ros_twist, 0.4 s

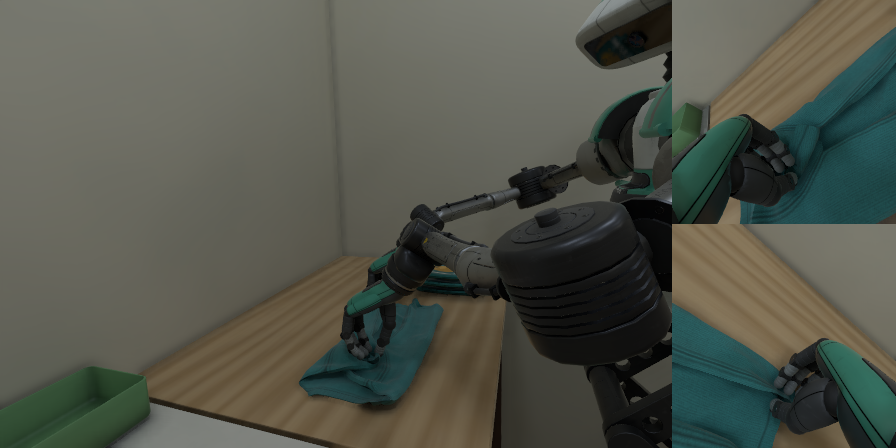R 565 -164 818, -1 1 -100, 100 -2 -1, 12, tips 15 34 124, 21 61 125, 4 60 125, -13 61 122, -28 62 109. L 500 121 835, 0 0 -100, -100 5 0, 7, tips 15 -37 124, 21 -58 125, 4 -59 125, -13 -59 122, -28 -60 110. Base. Camera 269 765 1160, 40 -90 -15, -91 -40 -6

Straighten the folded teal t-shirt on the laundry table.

right_twist: {linear: {x: -0.006, y: 0.002, z: 0.008}, angular: {x: 0.00, y: 0.00, z: 0.00}}
right_gripper: {position: 0.027}
right_thumb: {thumb_x: 0.000, thumb_y: -0.006, thumb_z: -0.001}
right_index: {index_x: 0.000, index_y: 0.010, index_z: 0.000}
right_middle: {middle_x: -0.003, middle_y: 0.019, middle_z: 0.001}
right_ring: {ring_x: 0.000, ring_y: 0.011, ring_z: 0.000}
right_little: {little_x: 0.000, little_y: 0.011, little_z: 0.000}
left_twist: {linear: {x: -0.006, y: 0.000, z: 0.019}, angular: {x: 0.00, y: 0.00, z: 0.00}}
left_gripper: {position: 0.023}
left_thumb: {thumb_x: 0.000, thumb_y: 0.012, thumb_z: 0.000}
left_index: {index_x: 0.000, index_y: -0.012, index_z: 0.000}
left_middle: {middle_x: 0.000, middle_y: -0.011, middle_z: 0.000}
left_ring: {ring_x: 0.000, ring_y: -0.013, ring_z: 0.000}
left_little: {little_x: 0.000, little_y: -0.018, little_z: 0.000}
cmd_vel: {linear: {x: 0.000, y: 0.000}, angular: {z: 0.000}}
